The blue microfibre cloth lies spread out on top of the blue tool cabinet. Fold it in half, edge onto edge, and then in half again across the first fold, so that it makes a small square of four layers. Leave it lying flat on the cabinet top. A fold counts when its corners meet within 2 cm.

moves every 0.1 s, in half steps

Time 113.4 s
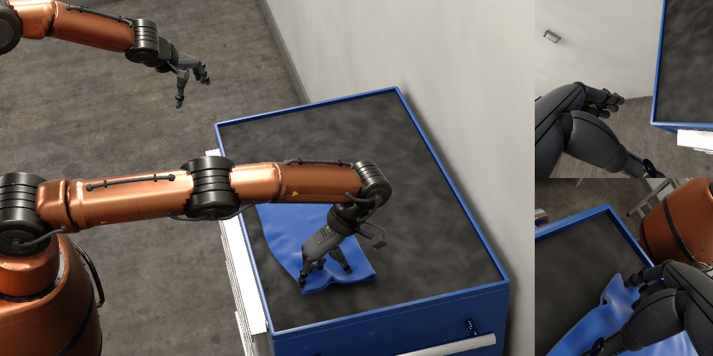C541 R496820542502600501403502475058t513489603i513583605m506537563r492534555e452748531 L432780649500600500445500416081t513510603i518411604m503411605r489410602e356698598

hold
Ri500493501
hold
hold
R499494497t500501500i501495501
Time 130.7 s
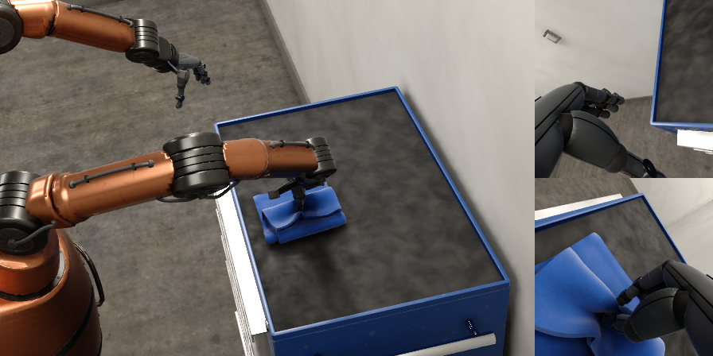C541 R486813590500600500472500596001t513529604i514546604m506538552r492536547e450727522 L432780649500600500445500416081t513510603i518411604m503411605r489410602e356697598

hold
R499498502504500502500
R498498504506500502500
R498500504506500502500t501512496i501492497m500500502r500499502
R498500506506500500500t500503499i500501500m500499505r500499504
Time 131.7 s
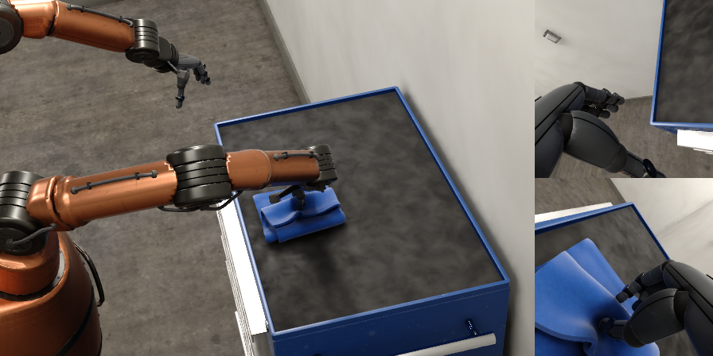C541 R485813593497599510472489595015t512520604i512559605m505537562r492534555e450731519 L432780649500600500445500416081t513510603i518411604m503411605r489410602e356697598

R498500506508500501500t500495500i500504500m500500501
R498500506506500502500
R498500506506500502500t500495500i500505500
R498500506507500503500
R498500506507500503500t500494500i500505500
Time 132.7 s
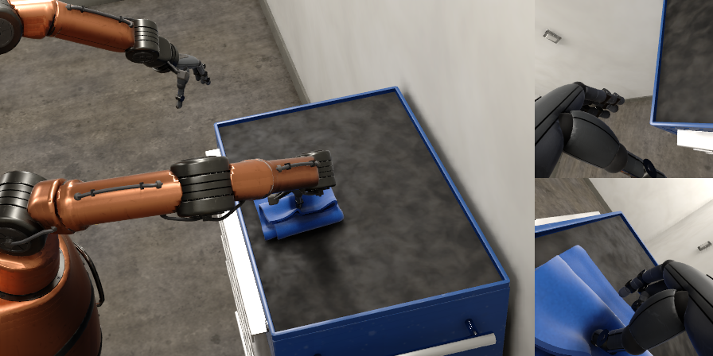C541 R483813600495598520473479594031t513508604i513567605m505537562r492534555e451736518 L432780649500600500445500416081t513510603i518411604m503411605r489410602e356697598

R489502537t500501500
R489500537t500502500
R490498535
R490498535t499503500
R490496535
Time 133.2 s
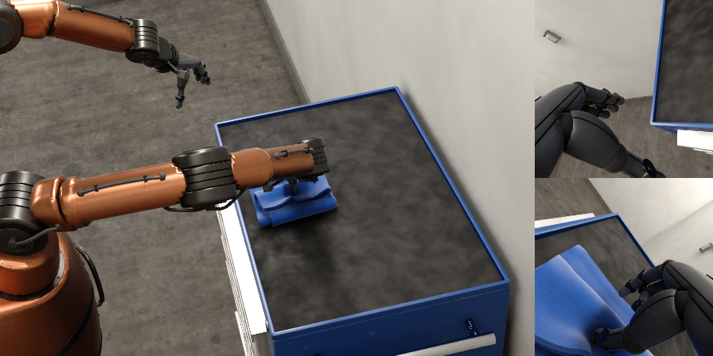C541 R481813609494598520473479594030t513510604i513567605m505537562r492534555e451736525 L432780649500600500445500416081t513510603i518411604m503411605r489410602e356697598

R492490531
R491484527t500502500
R494474519t500502500
R495466513t500501500
R495464511
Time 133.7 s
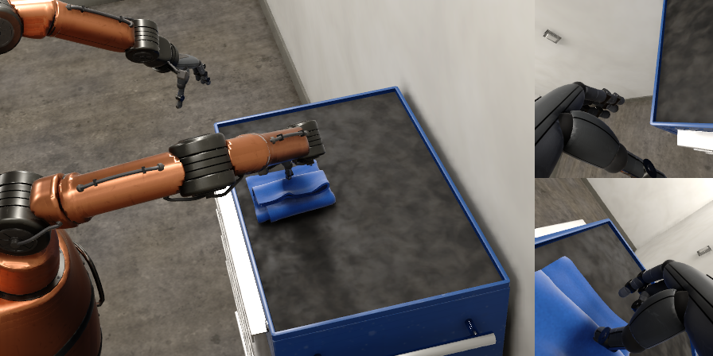C541 R479808615495598520473479594028t512512604i513567605m505537562r492534555e451733529 L432780650500600500445500416081t513510603i518411604m503411605r489410602e356697598

R496466509
R498478506t500499500
hold
hold
hold
R489494495496506498500t500497500i500503500
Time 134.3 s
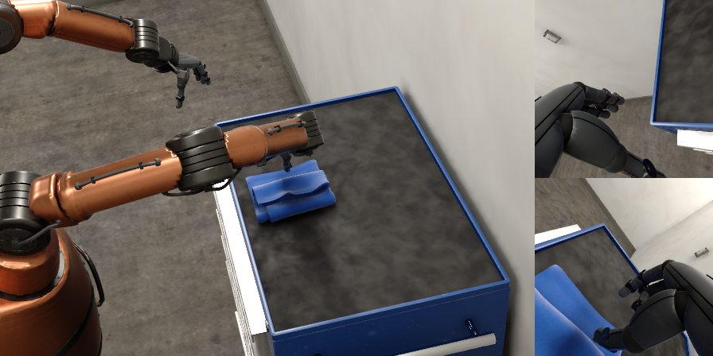C541 R479803616494598520472479594028t512511604i513567605m505537562r492534555e450730529 L432780649500600500445500416081t513510603i518411604m503411605r489410602e356697598

R479486489492514499500t500494500i500506500
R470480483487518499500t500494500i500507500
R464476481484520498500t500495500
R464476481484522498500t500494500i500506500
R466478482484522498500t500495500i500505500
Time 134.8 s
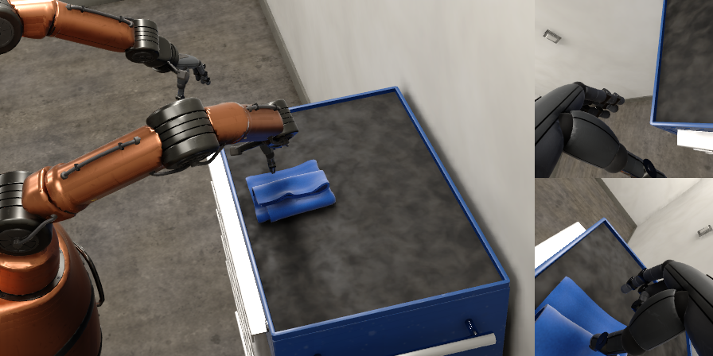C541 R471798612499600508488492599040t512504604i512575605m505537562r492534555e445714528 L432780649500600500445500416081t513510603i518411604m503411605r489410602e356697598

R472482484486518498500t500494500i500506500
R479484487490512498500i500503500
R488492493496506500500
hold
R500498500500500500500
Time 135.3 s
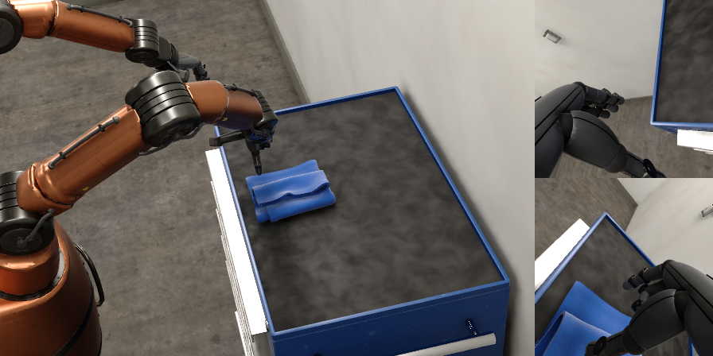C541 R466796609499600501498499600048t512498604i512581605m505537562r492534555e440704530 L432780649500600500445500416081t513510603i518411604m503411605r489410602e356697598

hold
R500498500500502500500
R504502495501510503500
R510504491505518504500t500502500i500499500
R515504489506526507500t500501500
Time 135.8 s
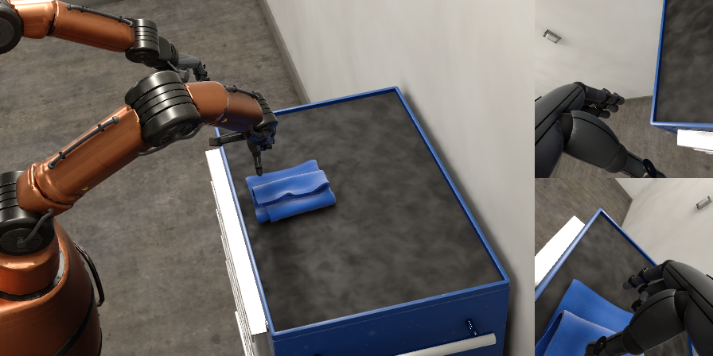C541 R467796608498600502506498600048t512498604i512580605m505537562r492534555e440704529 L432780650500600500445500416081t513510603i518411604m503411605r489410602e356697598

R516506487507532509500
R516508487509534510500
R519506486509536510500t500501500
R517506485509536510500t500506501i500494501m500500499
R517506485507534509500t500501500i501500500m500500501
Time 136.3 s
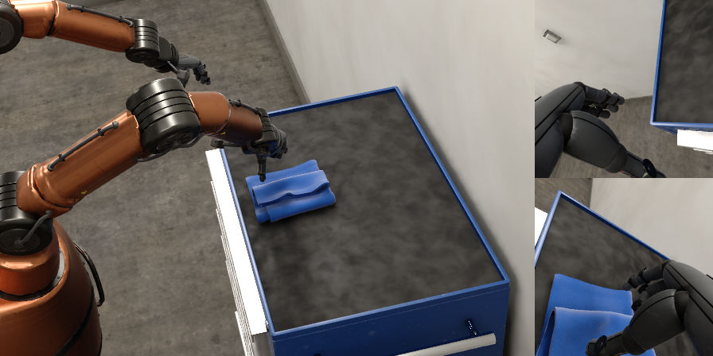C541 R472798605491599510534494594046t512499604i512580605m505537562r492534555e440705525 L432780649500600500445500416081t513510603i518411604m503411605r489410602e356697598

R517508485507534509500t500505501i500495501m500500499
R517508485509534510500t500498500i500503500m500500501
R517506485509534510500t500504500i500496500m500500499
R518506488507536509500t500499499i500500499m500500501
R518506488507536509500t500502500i500498500m500500499
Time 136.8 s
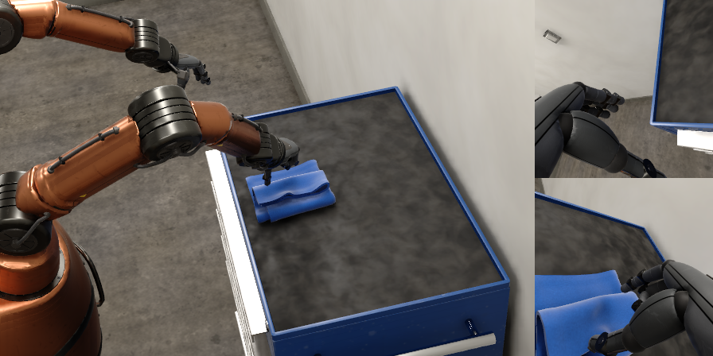C541 R477800601486597522566493575039t512504605i513575606m505537562r492534555e441706522 L432780649500600500445500416081t513510603i518411604m503411605r489410602e356697598

R516506487509534510500t500498500i500503500m500500501
R517508485509534510500t500499500i500501500
R517508485507534509500t500498500i500502500
R517506485507534509500t500504500i500497500m500500499
R514506486507534509500t500501500i500498500m500500499
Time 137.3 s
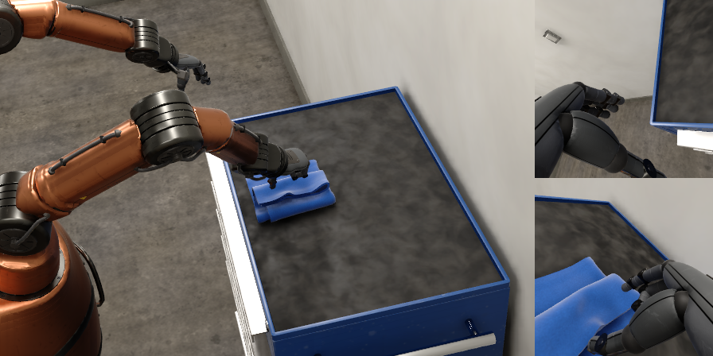C541 R482802598486593533587496549042t512502605i513577606m505537563r492534555e441707521 L432780649500600500445500416081t513510603i518411604m503411605r489410602e356697598

R514508486509536510500t500503500i500497500
R513514488508532507500t500499500i500500499
R511534489505520504500t500505500i500496500
R506552492501508503500t500498500i500501500
R503552493t500499500
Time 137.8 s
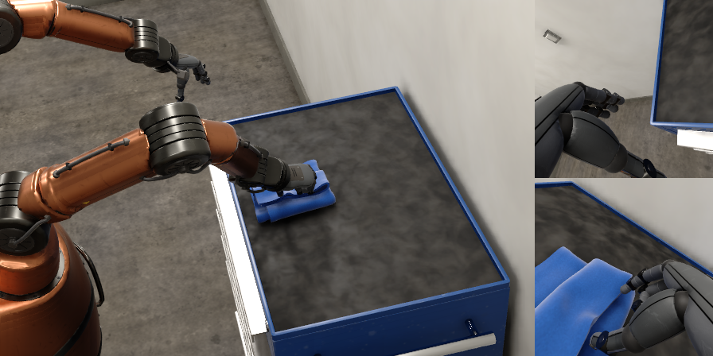C541 R485809595489591540596500528036t512506605i513573606m505537562r492534555e445713519 L432780649500600500445500416081t513510603i518411604m503411605r489410602e356697598

R502540496
R501520498
hold
Rt500506500i500493500m500500499r500500499
Rt501513500i501486500m500500497r500500497
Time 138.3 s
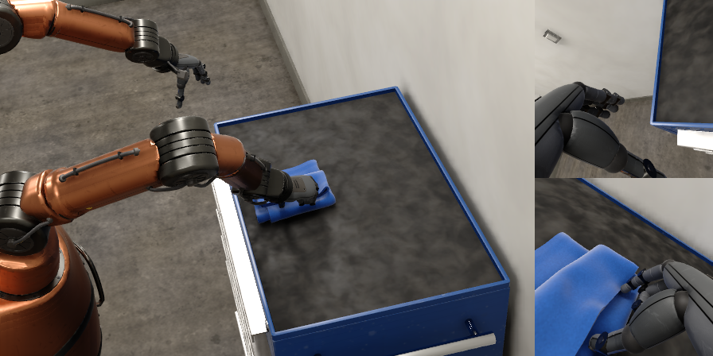C541 R485815595489591540596500528039t512504605i513575606m505537562r492534555e447718519 L432780649500600500445500416081t513510603i518411604m503411605r489410602e356697598

Rt501517499i501483499
Rt501514498i501487498m500500497
Rt500511498i500491498m500500497r500500498
Rt500506499r500500498
Rt500502500m500500498r500500498
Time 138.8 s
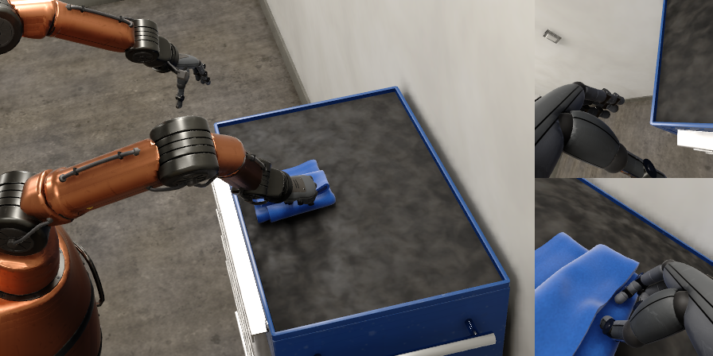C541 R485815595489591540596500528009t513524603i514555604m505537557r492534551e447718519 L432780649500600500445500416081t513510603i518411604m503411605r489410602e356697598

R495498507t500497501i500503501r500500499
R492498519t499487502i499513502m500500502r500500502
R491496527502500501500t499478501i499522502m500500504r500500505
R490494530t499479500i499521500m500500505e501502518
R490488530t500486499i500513499m500500504r500500503e499496519
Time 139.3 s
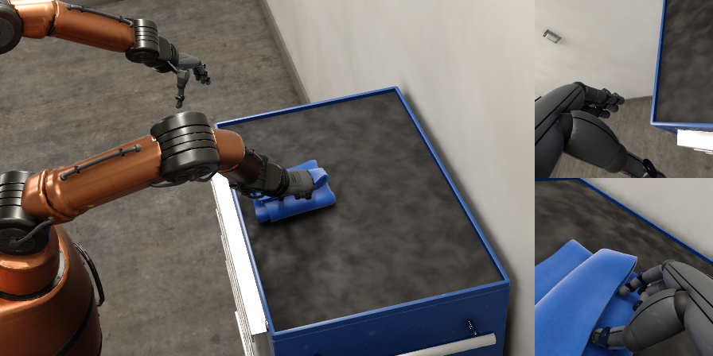C541 R483814600488590541596500528037t512506605i512574606m505536560r492534554e447718522 L432780650500600500445500416081t513510603i518411604m503411605r489410602e356697598

R492482529e495488522
R494476526e493482523
R492474525e491480522
R493474523e490480520
R493474523
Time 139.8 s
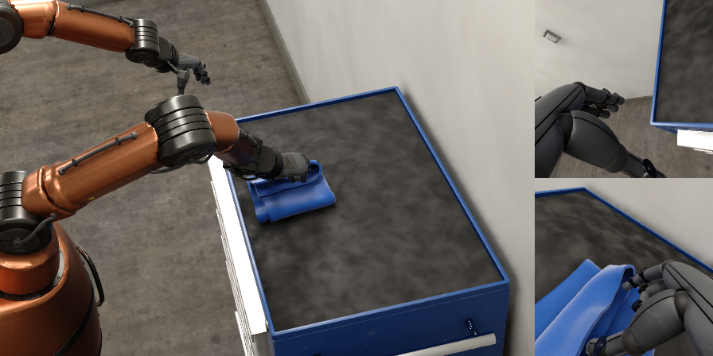C541 R481808607488590541596500528046t513499604i513579605m505536562r492534555e445714528 L432780650500600500445500416081t513510603i518411604m503411605r489410602e356697598

R494476526
R492482529
R492486531
R490488530
R489492532
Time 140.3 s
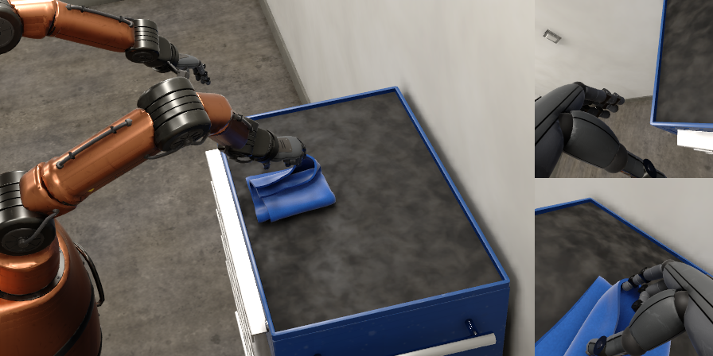C541 R479804614488590541596500528046t513499604i513579605m505536562r492534555e442710535 L432780650500600500445500416081t513510603i518411604m503411605r489410602e356697598

R490498535
R490500535
R490500535
R491496533
R490494530
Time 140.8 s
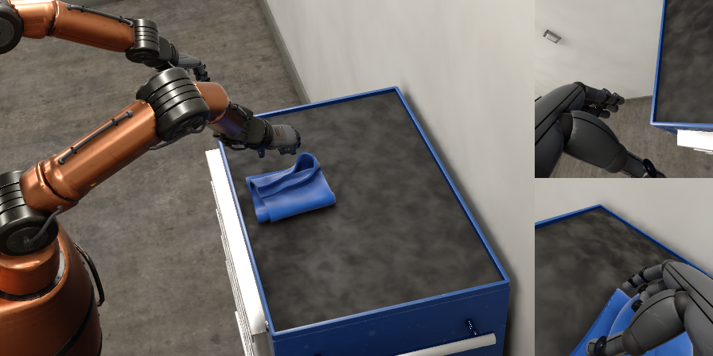C541 R477804623488591541596500528046t513499604i513579605m505536562r492534555e441711542 L432780650500600500445500416081t513510603i518411604m503411605r489410602e356697598

R493494523
hold
hold
hold
R503502477
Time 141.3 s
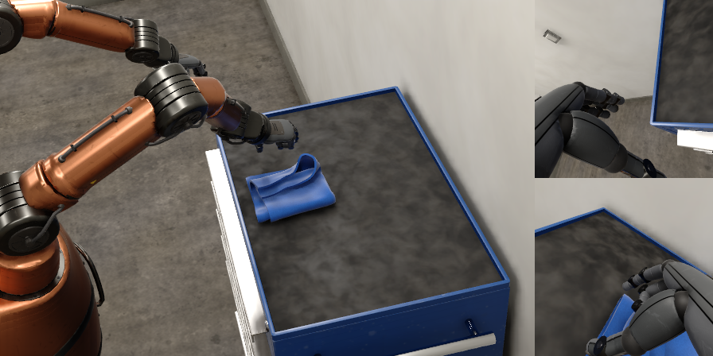C541 R476803627488591541596500528046t513499604i513579605m505536562r492534555e440711545 L432780649500600500445500416081t513510603i518411604m503411605r489410602e356697598

R508504454
R514506434e512498444
R518506425e511500435
R519510421
R516516424
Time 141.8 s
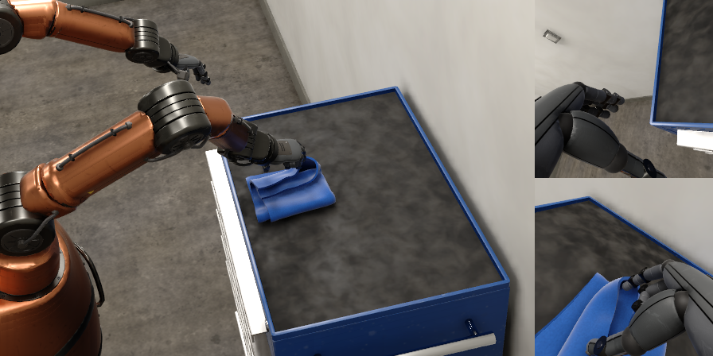C541 R480805610488591541596500528046t513499604i513579605m505536562r492534555e443711531 L432780649500600500445500416081t513510603i518411604m503411605r489410602e356698598

R514530439
R511546457
R506546479
R502536496
R495518513
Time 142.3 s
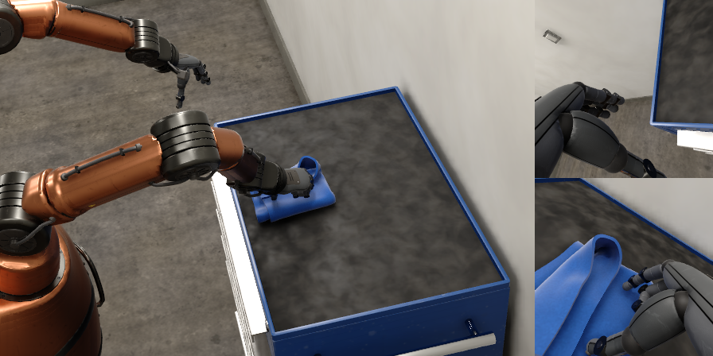C541 R482815600488590541596500528046t513499604i513579605m505536562r492534555e447719523 L432780649500600500445500416081t513510603i518411604m503411605r489410602e356697598

R492504525
R490500530
R491500533
R490500535
R490498535
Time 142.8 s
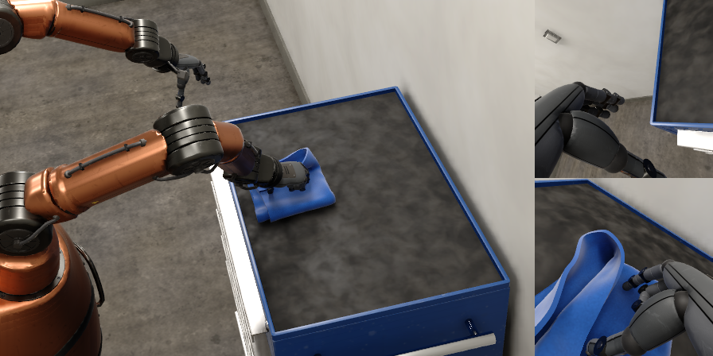C541 R480816608488590541596500528046t512499604i513579605m505536562r492534555e447720529 L432780649500600500445500416081t513510603i518411604m503411605r489410602e356697598

R490498535
R490498535
R488498534
R490498535e499508523
R491496533
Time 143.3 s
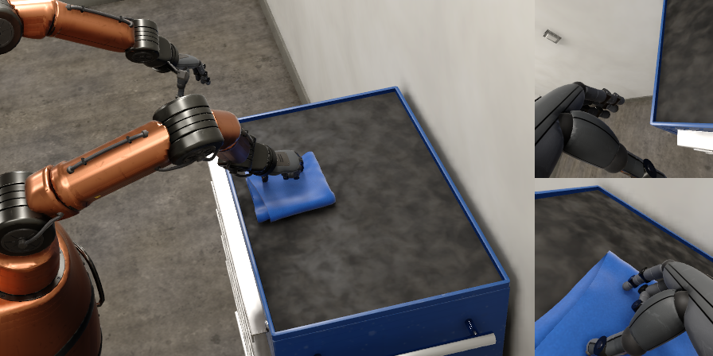C541 R477816618488591541596500528046t512499604i513579605m505536562r492534555e446721537 L432780650500600500445500416081t513510603i518411604m503411605r489410602e356697598

R491492533
R490490535
R491490533
R490488530
R490486530
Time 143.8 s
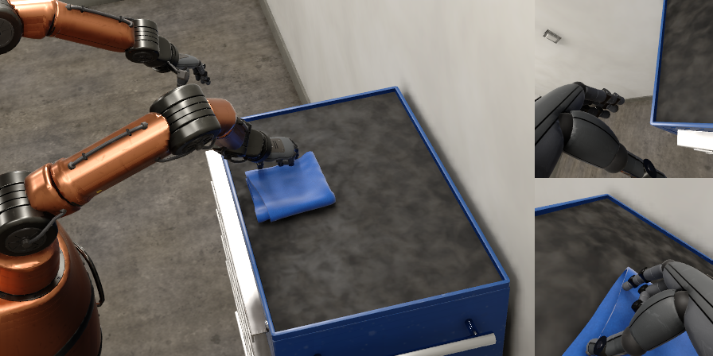C541 R475813627488591541596500528046t512499604i513579605m505536562r492534555e445720544 L432780650500600500445500416081t513510603i518411604m503411605r489410602e356697598

R491484533
R492482529
R494474519
R496468509
R496464505
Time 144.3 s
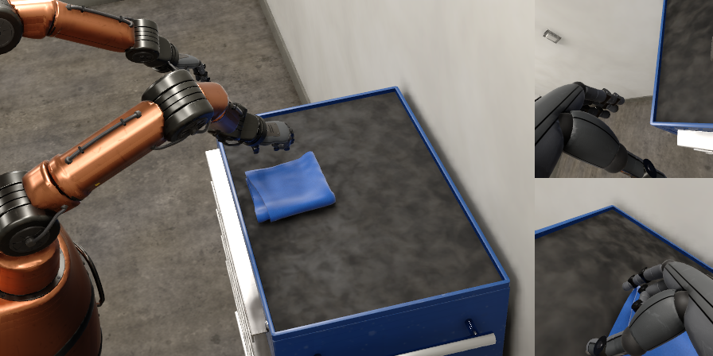C541 R473808633488591541596500528046t512499604i513579605m505536562r492534555e441716549 L432780650500600500445500416081t513510603i518411604m503411605r489410602e356697598

R497468503
R499480502e497490497
hold
R501498498501502498500
R500498500
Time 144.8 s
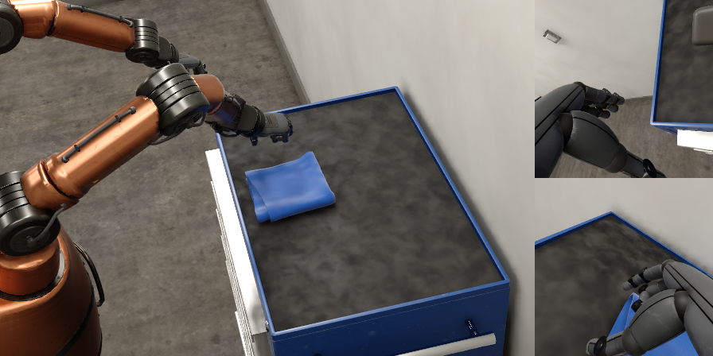C541 R473803634489591541596500527046t512499604i513579605m505536562r492534555e440714549 L432780650500600500445500416081t513510603i518411604m503411605r489410602e356697598

R499498502500500500500
hold
R498500499
hold
hold
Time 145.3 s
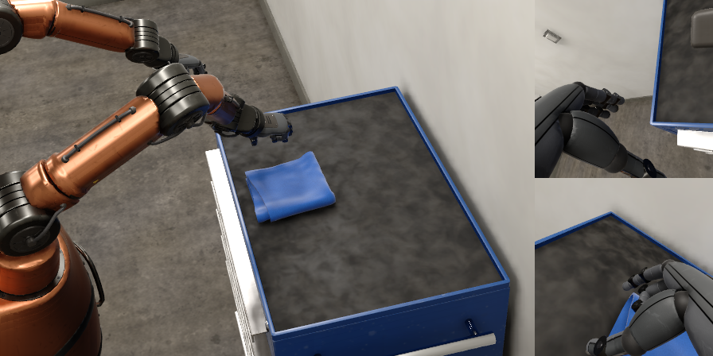C541 R473803634489591541596500527046t512499604i513579605m505536562r492534555e440714549 L432780649500600500445500416081t513510603i518411604m503411605r489410602e356697598

R495498496495490496500t500501500i500499500
R490500494490480494500t500502500i500498500
R484500491489474491500t500507501i500493501r500500499
R482500491487470490500t500504500i500496500r500499500
R483502489485470489500t500506501i500494501r500500499
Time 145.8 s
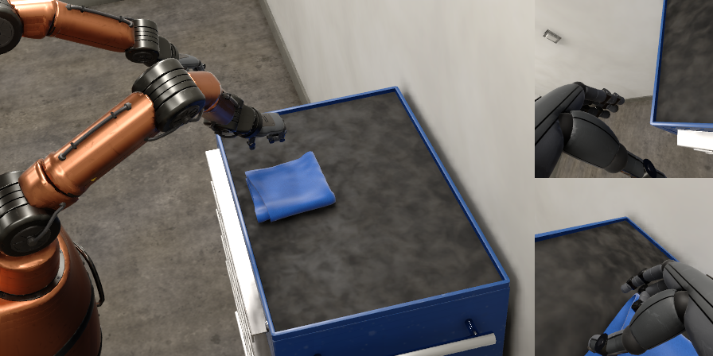C541 R470804632488594531589497545039t513504605i513574606m505536562r492534555e439711549 L432780649500600500445500416081t513510603i518411604m503411605r489410602e356697598

R482500491486468488500t500502500i500498500r500500501
R481500488485468489500t500504500i500496500r500501500
R481500488485468489500t500501500i500499500r500500501
R480500490485470489500t500501500i500498500
R480502490485470489500t500507500i500492500m500500498r500500498
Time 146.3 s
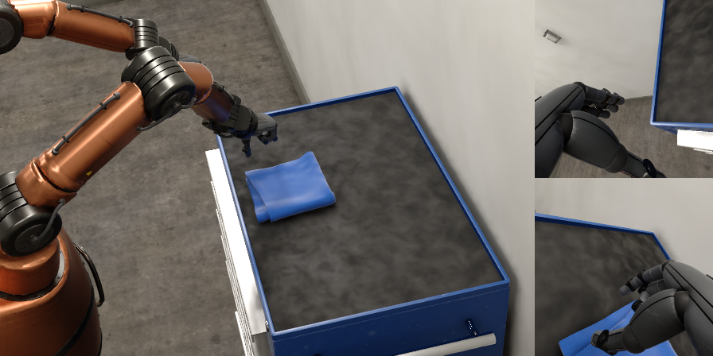C541 R466804629491598516574496568033t512508605i513571606m505536562r492534555e435706551 L432780649500600500445500416081t513510603i518411604m503411605r489410602e356697598

R480502490485468489500t500501500i500499500m500500501r500500499
R481500488485468489500t500507499i500493499m500500499r500500499
R482500491487472490500t500500499i500502500m500500501r500500501
R486500492489478491500i500501500
R493500495493488495500t500498500i500503500
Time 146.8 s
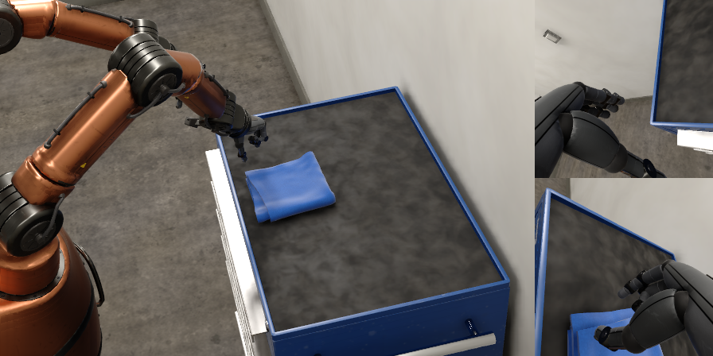C541 R461805626498600502552499586026t513513604i513566606m505536562r492534555e430701555 L432780649500600500445500416081t513510603i518411604m503411605r489410602e356697598

hold
hold
hold
R501504487503490499500t500498500i500502500
R502508473505480498500t500495500i500505500
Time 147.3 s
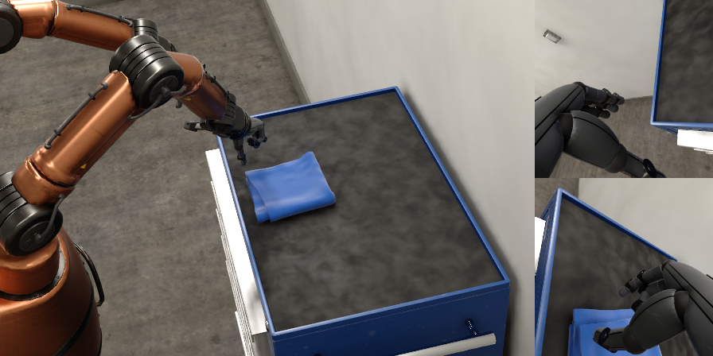C541 R461805623500600501544499590030t512510604i513568605m505536562r492534555e431702553 L431780650500600500445500416081t513510603i518411604m503411605r489410602e356697598

R508508460507476499500
R509508456507472499500t500495500i500505500
R507508455507470499500t500496500i500504500
R507510455509470499500t500495500i500505500
R509510456509470499500t500495500i500504500
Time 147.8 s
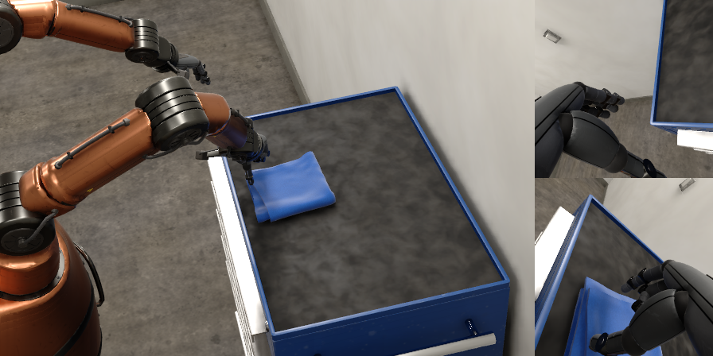C541 R463807612501600509519491598041t512503604i513576605m505536562r492534555e442709533 L432780650500600500445500416081t513510603i518411604m503411605r489410602e356697598

R510512454507470499500t500495500i500504500
R509514456507474499500
R509518458507480499500
R507524462
R506526470
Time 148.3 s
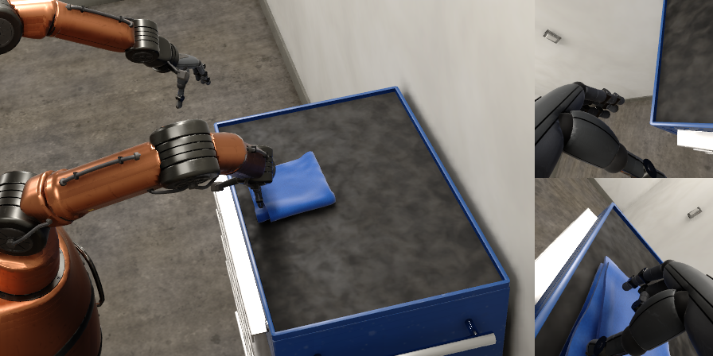C541 R466812601501599514502486599046t512499604i513579605m505536562r492534555e447718518 L432780649500600500445500416081t513510603i518411604m503411605r489410602e356697598

R502516484
hold
hold
hold
R497498514502500501500t500504500i500498500
R492498525504502500500t500510501i500492501m500500499r500500499
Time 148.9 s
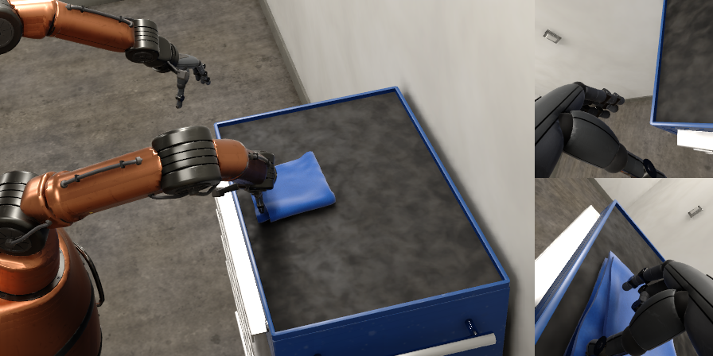C541 R466814601500599515502485599046t512500604i513579605m505536562r492534555e447721517 L432780649500600500445500416081t513510603i518411604m503411605r489410602e356697598

R492502519t500504500i500497500m500501500r500499500
R498508506t501509500i501491500m500500499r500500499
R500512500t500497500i500503500m500500501r500500501
R500514500t500496500i500504500
hold
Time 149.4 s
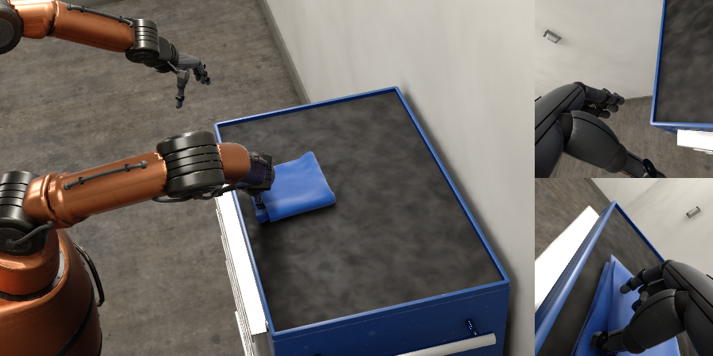C541 R465816604501599516503484599036t513506605i513574606m505537562r492534555e448724517 L432780649500600500445500416081t513510603i518411604m503411605r489410602e356697598

hold
Rt500501500
Rt500508500i500493500m500500499r500500499
R498500499t501515499i501486500m500500497r500500497
R498504499t501517499i501484500
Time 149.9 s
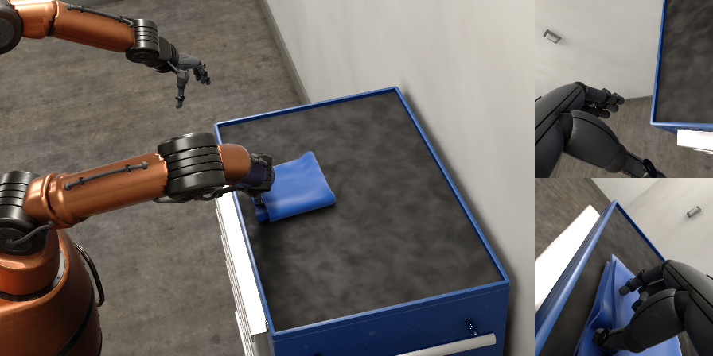C541 R465816604501599516503484599027t513513604i513568606m505537561r492534554e449724517 L432780649500600500445500416081t513510603i518411604m503411605r489410602e356697598

R498508499t501511499i501490499m500500497
R501512498t500509499i500492498m500500497r500500498
R501512498502500501500r500500498
R498512499t500503500i500498500m500500497r500500498
R500498500r500501498
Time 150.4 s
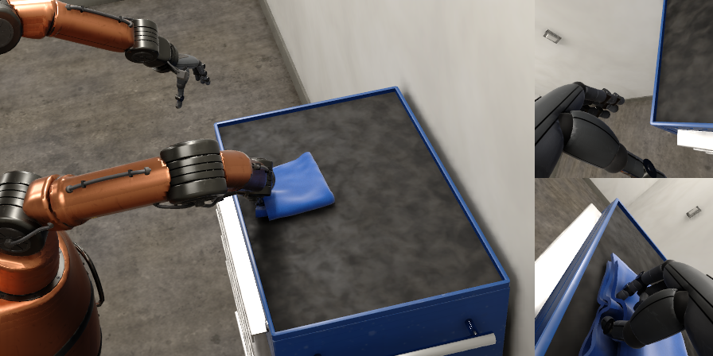C541 R465818604501598517503483598012t513523603i513560605m505537556r492534551e449727517 L432780649500600500445500416081t513510603i518411604m503411605r489410602e356697598

R500496500498500499500i500499500m500500499
Ri500498500m500500501r500501500
Rt500501500i500497500r500500501
hold
Rt500502500
R499502502497500501500t500499501i499500500m500500501r500500501
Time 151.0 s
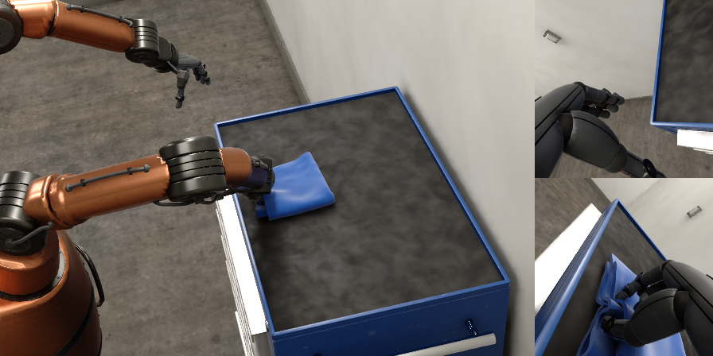C541 R465818604501599516503484599011t513524604i513559605m505537557r492535551e449726517 L432780649500600500445500416081t513510603i518411604m503411605r489410602e356697598

R500502506493502501500t500489502i499509501m500500503r500499502
R501500509493502501500t500478501i499519500m500500502r500499504
R500502506496500500500t500475500i500521500m500500502r500499504
R500502500t500478498i500518498m500500503
Rt501481497i501513498m500500503
